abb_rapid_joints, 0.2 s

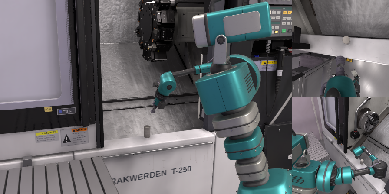R joints 117 75 -107 103 -113 57 65, 463 -341 159, 48 -10 -87, -43 -89 -14, 40. Torso joints 430. Camera -161 1020 641, 42 -87 -26, -90 -44 1
MoveAbsJ [117.0,74.6,-107.4,103.4,-113.5,57.0,65.4], vmax, fine, tool0;
g_MoveTo 40.0;
Set_torso [430.4];

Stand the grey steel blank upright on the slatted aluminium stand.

MoveAbsJ [114.2,71.8,-107.6,98.5,-115.0,56.0,72.9], vmax, fine, tool0;
